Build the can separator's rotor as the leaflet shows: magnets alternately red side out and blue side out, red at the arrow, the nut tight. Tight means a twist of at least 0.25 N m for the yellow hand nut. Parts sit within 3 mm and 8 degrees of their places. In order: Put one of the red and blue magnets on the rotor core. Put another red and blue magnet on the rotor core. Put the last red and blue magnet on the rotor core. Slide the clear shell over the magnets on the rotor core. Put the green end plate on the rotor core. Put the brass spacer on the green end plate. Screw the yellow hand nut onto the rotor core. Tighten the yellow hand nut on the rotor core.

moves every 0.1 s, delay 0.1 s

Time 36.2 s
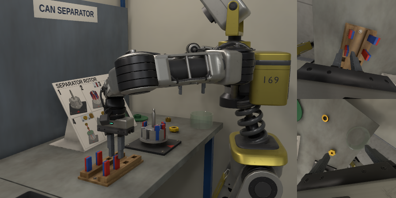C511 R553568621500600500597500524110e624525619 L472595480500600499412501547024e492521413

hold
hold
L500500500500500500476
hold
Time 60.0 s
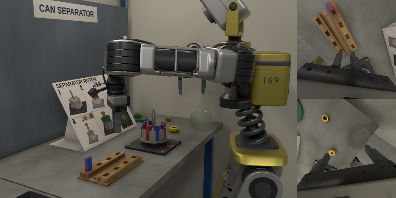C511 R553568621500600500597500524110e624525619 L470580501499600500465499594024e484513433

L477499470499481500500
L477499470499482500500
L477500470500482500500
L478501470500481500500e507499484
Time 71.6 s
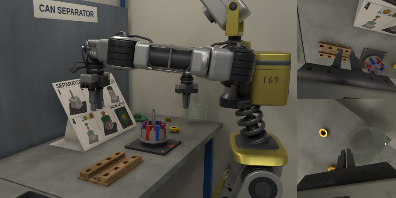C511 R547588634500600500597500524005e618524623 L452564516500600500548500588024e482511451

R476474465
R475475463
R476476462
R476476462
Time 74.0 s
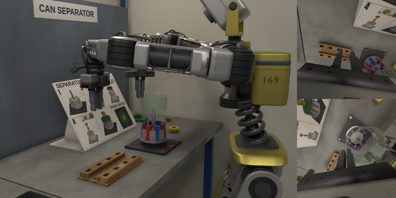C511 R490561547500600500597500525005e526503609 L452564517500600500548500588024e482511451

R501521500
R501510499
hold
R500500500
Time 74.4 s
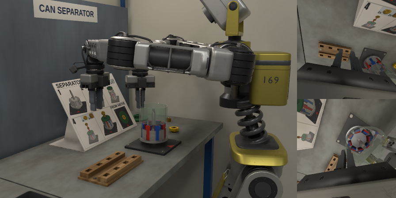C511 R490569547500600500597500525005e525509610 L452564516500600500548500588024e482511451

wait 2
R501500499
R501501498
R501504499
R501507500
R501512500
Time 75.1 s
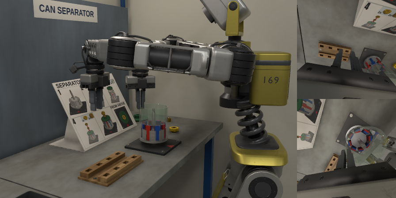C511 R491570546500600500597500525005e525509610 L452564516500600500548500588024e482511451

R501516500
R501518500e499505500
R500519500
R500520500
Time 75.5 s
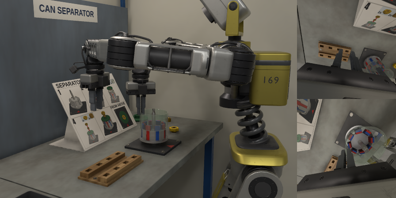C511 R491577546500600500597500524005e524512610 L452564516500600500548500588024e482511451

R500519500
R499513499
R500508499
hold
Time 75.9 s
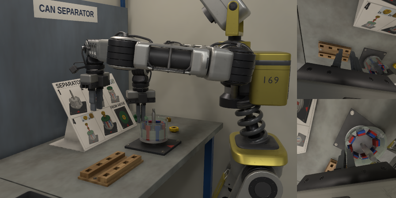C511 R491584546500600500597500525005e523515609 L452564516500600500548500588024e482511451

R500501500
hold
hold
R500500500500500500515
R500500500500500500509
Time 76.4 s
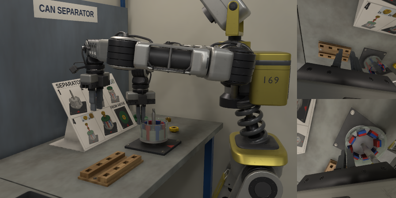C511 R491585546500600500597500525005e523516609 L452564516500600500548500588024e482511451

hold
hold
R500496500
R501488500
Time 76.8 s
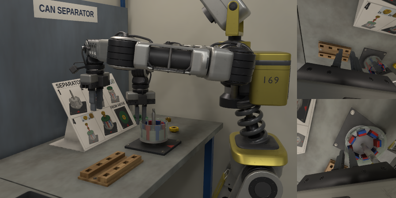C511 R491585546500600500597500525014e523516609 L452564516500600500548500588024e482511451

R501475501
R500462502
R498460511500500500540
R497468527500500499540
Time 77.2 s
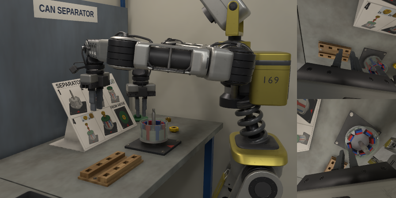C511 R491575547500600500597500525014e525511610 L452564516500600500548500588024e482511451

R496483541500500499526
R497499549e530500525
R497510553
R496513554
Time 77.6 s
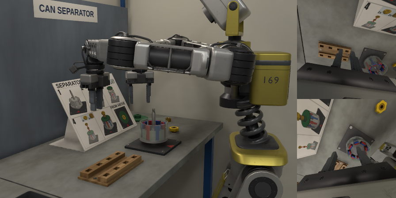C511 R490567563500600500597500525060e535508619 L452564516500600500548500588024e482511451

R496514553
R496514552
R496513552
R497512553
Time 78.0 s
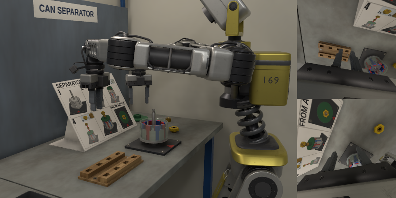C511 R488573586501600499597500525060e547513627 L452564516500600500548500588024e482511451

R497512553
R497513553e513504505
R496513553e508502503
R495512552
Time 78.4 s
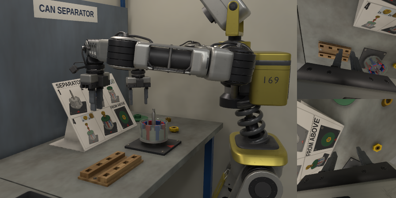C511 R487578609501600499597499525060e555516630 L452564516500600500548500588024e482510451

R495513552
R496513552
R497513551
R497513551
